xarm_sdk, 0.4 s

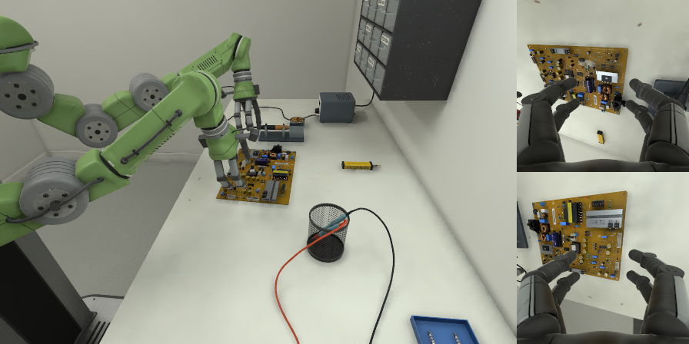R 584 201 98, 19 33 -92, -1 -94 -34, 75, tips 18 -46 146, 18 46 146, -18 46 147, -18 -46 146. L 580 452 97, 14 -34 -93, 12 94 -33, 75, tips 19 46 147, 18 -45 146, -18 -45 146, -18 45 146. Camera 720 -398 504, -12 82 -56, 99 11 -4
right.set_servo_cartesian([583.6, 200.9, 97.9, -159.7, -10.0, -4.4])
right.set_gripper_position(506)
right.move_thumb(18.4, -45.6, 146.5)
right.move_index(18.4, 45.5, 146.4)
right.move_middle(-18.4, 45.8, 146.6)
right.move_ring(-18.4, -45.7, 146.5)
left.set_servo_cartesian([580.0, 452.2, 97.0, -160.6, 10.1, 176.1])
left.set_gripper_position(507)
left.move_thumb(18.6, 45.9, 147.0)
left.move_index(18.4, -45.4, 146.3)
left.move_middle(-18.4, -45.1, 146.2)
left.move_ring(-18.4, 45.2, 146.5)

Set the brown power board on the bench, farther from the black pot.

right.set_servo_cartesian([570.6, 201.1, 109.0, -160.2, -9.8, -4.3])
right.set_gripper_position(503)
right.move_thumb(18.4, -45.7, 146.4)
right.move_index(18.4, 45.3, 146.3)
right.move_middle(-18.4, 46.0, 146.5)
right.move_ring(-18.4, -45.5, 146.4)
left.set_servo_cartesian([566.7, 452.8, 109.0, -160.1, 9.9, 175.7])
left.set_gripper_position(503)
left.move_thumb(18.5, 45.4, 146.9)
left.move_index(18.4, -44.4, 146.4)
left.move_middle(-18.4, -44.4, 146.3)
left.move_ring(-18.4, 44.6, 146.3)
